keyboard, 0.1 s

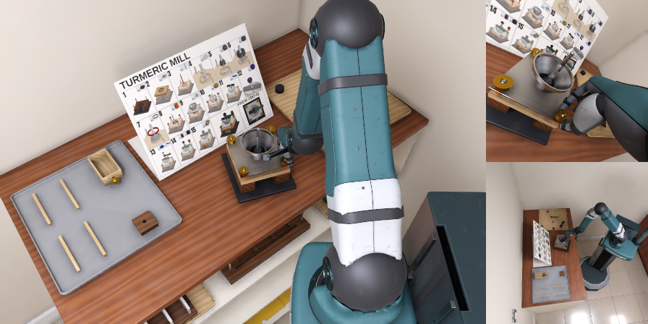R 102 927 743, 0 100 0, -11 0 99, 5, tips 5 31 124, 21 60 125, 7 44 73. Base. Camera 1029, -1 78 62, 100 1 0

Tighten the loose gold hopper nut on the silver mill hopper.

> x5 thumb 1 0 0
